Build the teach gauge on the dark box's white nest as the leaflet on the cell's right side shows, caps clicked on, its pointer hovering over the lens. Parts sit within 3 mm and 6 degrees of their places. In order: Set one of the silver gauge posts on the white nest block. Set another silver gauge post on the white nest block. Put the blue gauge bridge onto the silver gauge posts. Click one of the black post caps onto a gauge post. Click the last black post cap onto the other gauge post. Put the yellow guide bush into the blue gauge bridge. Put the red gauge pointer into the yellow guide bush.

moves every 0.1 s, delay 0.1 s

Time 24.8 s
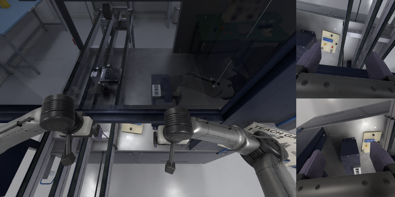C556 R520630284500600500400500500094e595616274 L443621287500600500400500500094e370596256 E500556

hold
E491499
E469496
E437492
E403487
E374483
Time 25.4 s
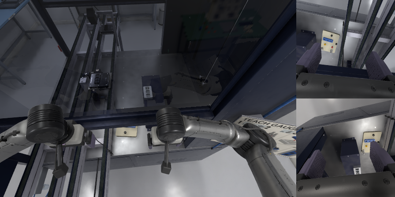C555 R515630288500600500400500491094e591615285 L438620284500600500400500491094e369596246 E489555

E357481
E352480
E361481
E383484
E416489
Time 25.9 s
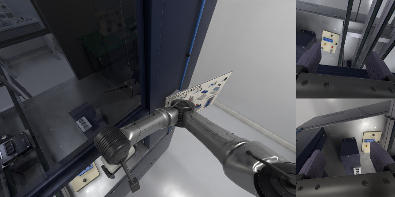C550 R477634287500600500429500430094e537620333 L420625235500600500429500429094e391601162 E445549

hold
hold
hold
hold
hold
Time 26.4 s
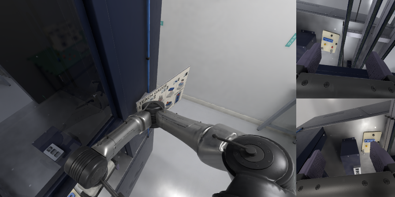C548 R462633274500600500453500412094e506618336 L422623208500600500453500412094e416599129 E438548

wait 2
E503500
E517502
E541505
E571509
E601513
E627517
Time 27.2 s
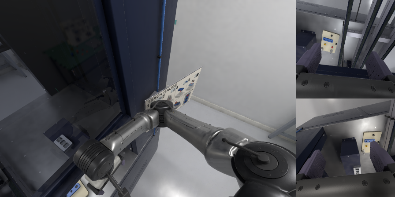C549 R469633272500600500446500416094e517618331 L425624209500600500447500416094e413599131 E448549

E649520
E664522
E673523
E675523
E669522
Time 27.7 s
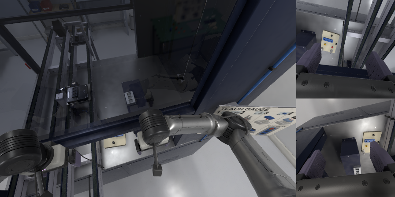C554 R501632286500600500404500472094e576617298 L426623267500600500404500472094e366598217 E494555

E657520
E638518
E614515
E585511
E553507
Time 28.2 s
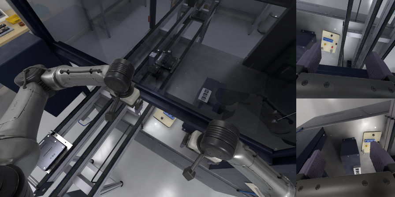C560 R541629269500600500414500552094e600614222 L476619312500600500414500552094e398595322 E540561

hold
hold
hold
hold
hold
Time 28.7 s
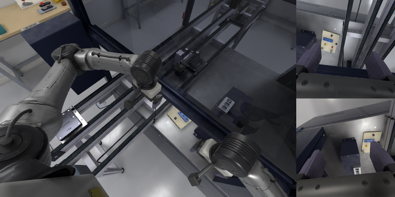C562 R551631259500600500430500571094e597617199 L499622316500600500430500571094e426598345 E545562

hold
R499504498e502499497
R497508495e504497494
R495513491e506495491
R494517488e508493488
R493522484e509491486
R491525481e510489485
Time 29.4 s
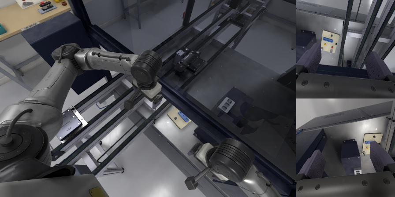C562 R549637255500600500430500571094e600614194 L499622316500600500430500571094e426598345 E545562

R490526481e509488487
R491527481e505495487
R491527481e500506485
R490528480e497513483
R490527480
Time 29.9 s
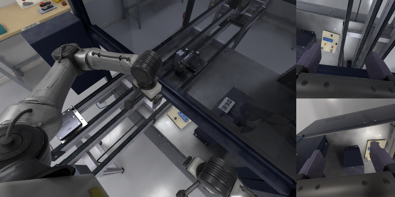C562 R544651245500600500430500571094e601614186 L499622316500600500430500571094e426598345 E545562

R490527481
R490528481
R490528481
R491527481
R491527481
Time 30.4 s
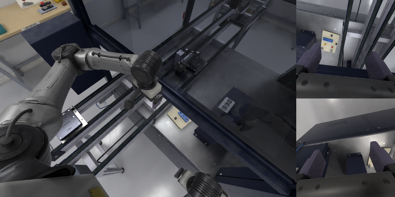C562 R538667234500600500430500571094e598622178 L499622316500600500430500571094e426598345 E545562

R491527481
R491526481
R492523483
R493520486
R495516490
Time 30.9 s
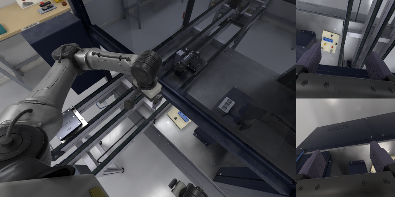C562 R534679226500600500430500571094e594627170 L499622316500600500430500571094e426598345 E545562

R496511493
R498506496
hold
hold
hold
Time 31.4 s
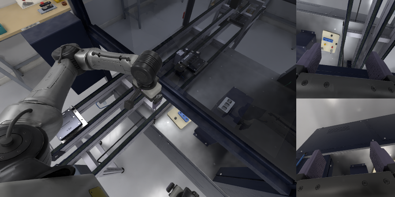C562 R533683223500600500430500571094e593628168 L499622316500600500430500571094e426598345 E545562

Re495506494
Re487514485
Re481520480
Re478521479
R500500501e477520480
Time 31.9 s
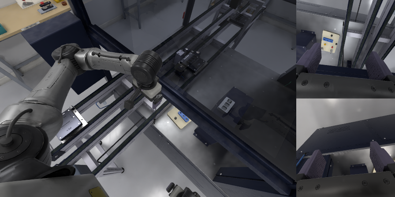C562 R533683223500600500430500571094e586635161 L499622316500600500430500571094e426598345 E545562

Re475519482
Re474519482
Re473519483
Re471518484
Re470518486
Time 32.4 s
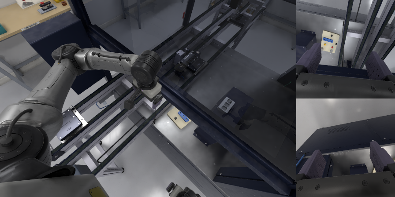C562 R533683224500600500430499571094e573645152 L499622316500600500430500571094e426598345 E545562

Re472515488
hold
hold
R501500500
hold
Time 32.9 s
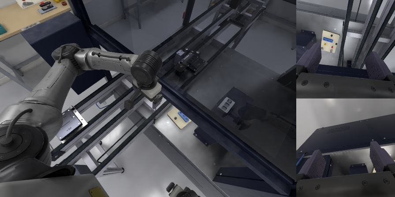C562 R533683224500600500430500571094e566649149 L499622316500600500430500571094e426598345 E545562

hold
B500499500
B500492500
B500480500
B500466500
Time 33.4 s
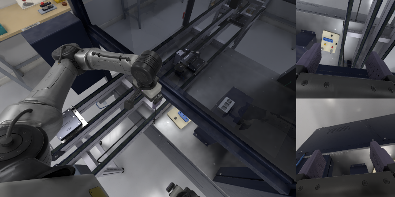C562 R534683222500600500430499571094e567649147 L500622315500600500430500571094e428598344 E545562

B500454500
B501445500
B501438500
B500434500
B500432500
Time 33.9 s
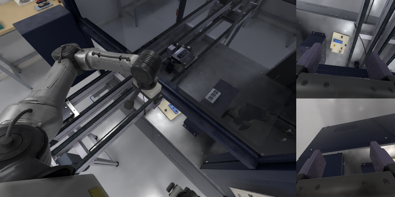C562 R537679216500600500430500571094e570645142 L503618308500600500429500571094e430594337 E545562

B500433501
B500437501
B500445500
B501454500
B501465500
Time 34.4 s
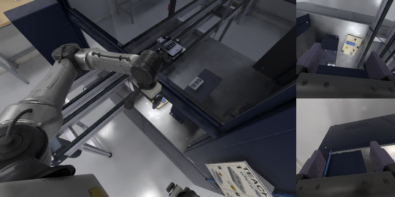C562 R538686217500600500429500571094e571651143 L503625309500600500429500570094e429601338 E545562

B500478500
B499491500
hold
hold
hold
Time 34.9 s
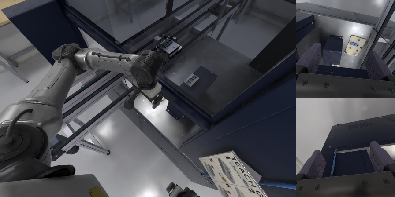C562 R532681221500600500429500571094e565647147 L498620314500600500429500571094e425596342 E545562

hold
hold
hold
L496500502
L492500505e487490501
L486500509e479483501
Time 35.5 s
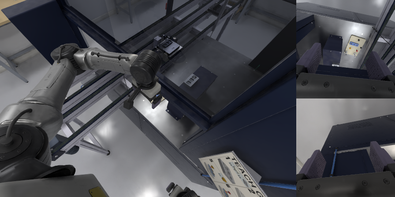C562 R535682224500600500429500570094e569648150 L498622317500600500429500570094e424596345 E545562

L482499512e475485499
L476500514e468487496
L473500516
L471500518
L472499518
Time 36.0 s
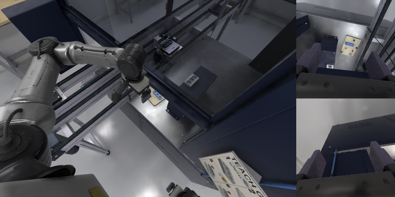C562 R535682224500600500429500570094e569648151 L486621325501600500429500570094e408588342 E545562

L475500516
L479500513
L484500510
L489500507
L494500504
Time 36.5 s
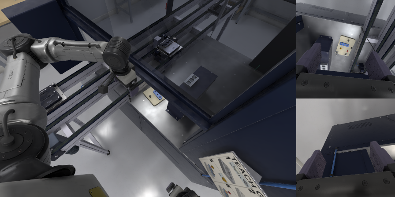C562 R535682224500600500429500570094e569648151 L476621331500600500429500570094e395582338 E545562

hold
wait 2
R500501500 L500501500
R500503500 L500504500
R500507500e500507500 L500508500e500507500
R500511500e500513500 L500511500e500512500
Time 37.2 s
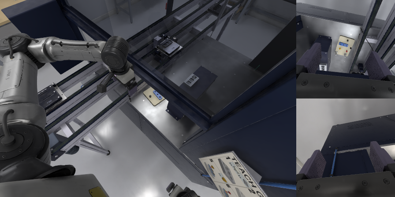C562 R535683224500600500429500570094e569649150 L476622331500600500429500570094e395583338 E545562

R500515500e500517501 L500514500e501516500
R500517500e500518500 L500517500e500518500
R500522500e500520500 L500522500e500521500
R500525500e500522499 L500525500e500523500
R500527500e499522499 L500526500e500523500
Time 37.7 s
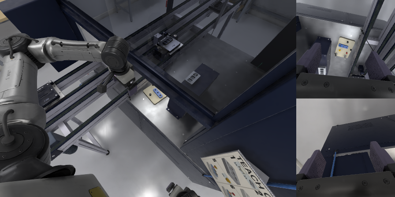C562 R536681224500600500429500570094e569648150 L477621331500600500429500570094e396582338 E545562

R500525500e499522499 L500525500e500522500
R500522500e500522500 L500522500e500522500
R500522500e500522500 L500522500e500522500
R500522500e500522500 L500523500e500522500
R500521500e500522500 L500521500e500522500
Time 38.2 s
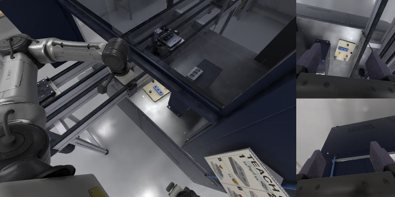C562 R536688221500600500429500570094e569653147 L477627329500600500429500570094e395587335 E545562

R500521500e500522500 L500521500e500522500
R500522500e500522500 L500522500e500522500
R500522500e500522500 L500522500e500522500
R500522500e500522500 L500522500e500522500
R500521500e500522500 L500521500e500522500
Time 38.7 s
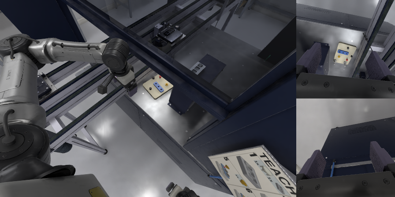C563 R533690219500600500430500571094e565655144 L475629327500600500430500571094e394589334 E545562

R500521500e500522500 L500521500e500522500
R500522500e500522500 L500522500e500522500
R500522500e500522500 L500522500e500522500
R500522500e500522500 L500522500e500522500
R500520500e501521500 L500520500e500521500
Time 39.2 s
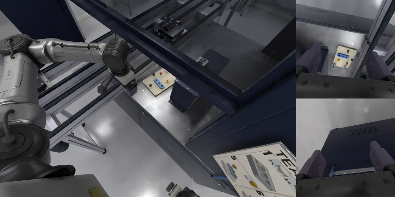C562 R532683222500600500428500570094e566649148 L472623329500600500428500570094e391583334 E545562

R500522500e500521500 L500522500e500521500
R500522500e500521500 L500522500e500521500
R500521500e500521500 L500521500e500521500
R500520500e500521500 L500520500e500521500
R500521500e500521500 L500521500e500521500
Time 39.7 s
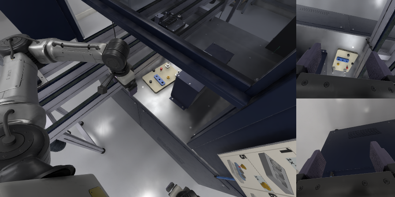C562 R531685223500600500429500571094e564649148 L473625330500600500429500571094e392584337 E545562

R500521500e500521500 L500521500e500521500
R500521500e500521500 L500521500e500521500
R500521500e500521500 L500521500e500521500
R500521500e500522500 L500521500e500521500
R500522500e500522500 L500522500e500522500
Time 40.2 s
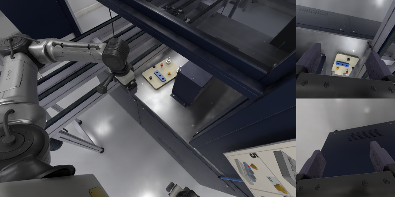C562 R535684220500600500430500571094e568650145 L477624328500600500430500571094e396584335 E545562

R500522500e500522500 L500522500e500522500
R500521500e500522500 L500521500e500522500
R500521500e500522500 L500521500e500522500
R500521500e500522500 L500521500e500522500
R500522500e500522500 L500522500e500522500
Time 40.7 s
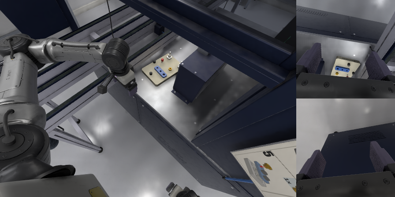C562 R531683223500600500429500570094e564649149 L472622331500600500429500570094e391583337 E545562

R500520500e501522501 L500520500e500521500
R500517500e501522501 L500517500e501520501
R500512500e501517501 L500512500e501516501
R500508500e500511501 L500508500e500511500
R500505500 L500505500
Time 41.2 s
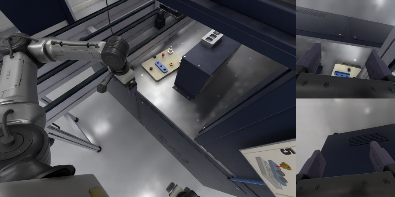C562 R532680227500600500429500570094e566646153 L473619335500600500429500570094e392581341 E545562

hold
hold
hold
L504500504500500500460
L509499508500500500460
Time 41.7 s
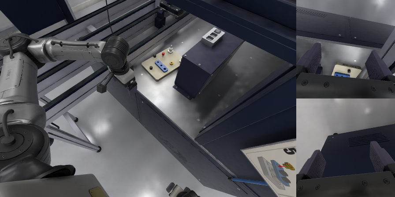C562 R528678219500600500429500571094e561644145 L470618328500600500429500571094e389579334 E545562

L514497514500500500460
L517496519500500500460
L522495525500500500460
L526494529500500500467
L528493531
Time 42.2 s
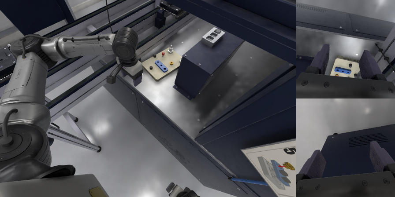C562 R528678219500600500429500571094e561644145 L480615338500600500429500571055e399582338 E545562

L529493531
L529494530
L529494530
L529494530
L529494530
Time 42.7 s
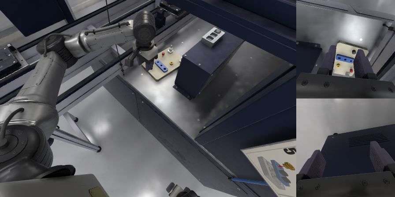C562 R528678219500600500429500571094e561644145 L495612354500600499429501571040e416585342 E545562

L528494530
L527494530e532494504
L524495526e528493503
L520496522
L515497516
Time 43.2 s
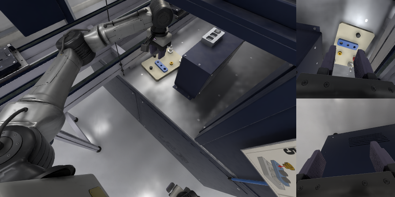C562 R528678220500600500429500571094e561644145 L508609368500600499429500571040e432582344 E545562

L511497511
L506499506
L502500503
hold
L499500500
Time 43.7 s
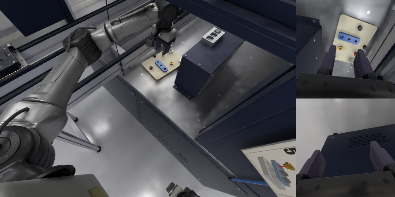C562 R528678220500600500429500571094e561644145 L511608371500600500429500571040e436581344 E545562

hold
hold
L499500501
L498500502 B500498500
L496500504 B500495500
L495500505 B500492500
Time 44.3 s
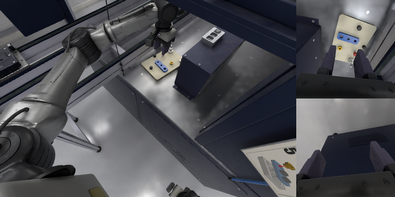C562 R528678219500600500429500571094e562644145 L510608371500600500429500571040e436581344 E545562

L493501507 B500489500
L491501508 B500487500
L490500510 B500486500
L490500511 B500485500
L489500512 B500484500
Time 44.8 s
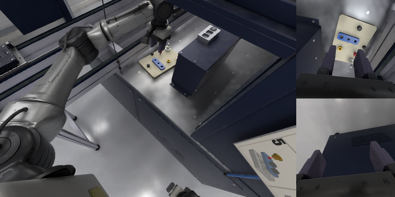C562 R535681222500600500429500570094e569646148 L512611379500600500429500570040e439583346 E545562

L489500511 B500484500
L490500509 B500485500
L490500509 B500487501
L491500509 B500488501
L493500508 B500490500
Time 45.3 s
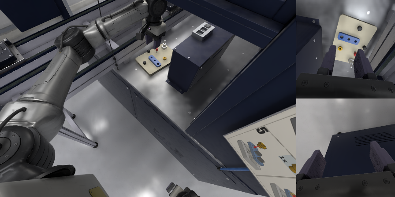C562 R536680222500600500429500570094e569646148 L507610384500600500429500570040e437582347 E545562

L495500505 B500493500
B500496500
L498499502
L498499501 B500500499
L498500501 B500500498
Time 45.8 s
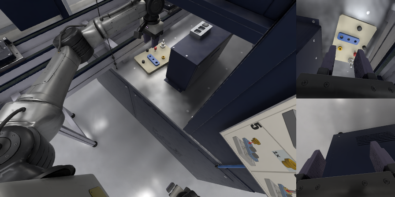C563 R532680220500600500430500571094e565646146 L503610383500600500429500571040e433582345 E545562

L497501500 B500500497
L496500500 B500500496
L494500501500499500500 B500500495
L492500502 B500500494
L491500502500498500500 B500500493
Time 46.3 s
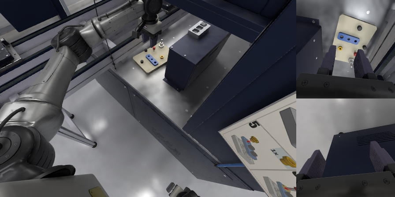C562 R532680220500600500430500571094e565646145 L501610384500600500429500571040e432582345 E545562

L490500501500498500500 B500500492
L488500501500498500500 B500500491
L487500502500498500500 B501500490
L485500502500498500500 B500500489
L485500502500498500500 B500500488
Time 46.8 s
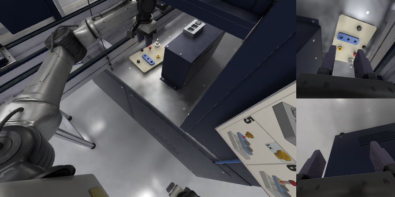C563 R536683222500600500431500572094e567649147 L500613387500600500427500569040e430585348 E545562

L482500501500497500500 B500500487
L482500502500497500500 B500500486
L481500503500497500500 B500500485
L480501502500497500500 B500500485
L479500502500496500500 B500500484
